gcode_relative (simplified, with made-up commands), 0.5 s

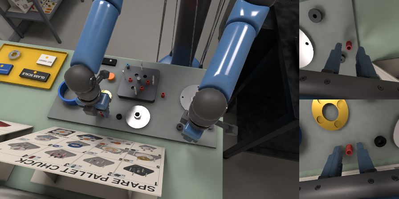R 650 -217 37, 0 0 -100, -9 100 0, 32. L 641 112 59, 0 0 -100, 97 -26 0, 32. Base. Camera 853 40 659, -44 -14 -89, -29 96 -1

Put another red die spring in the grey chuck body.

T1 G91 G1 X-0.6 Y-0.1 Z0.6 A0.0 B0.0 C0.0 S2.7
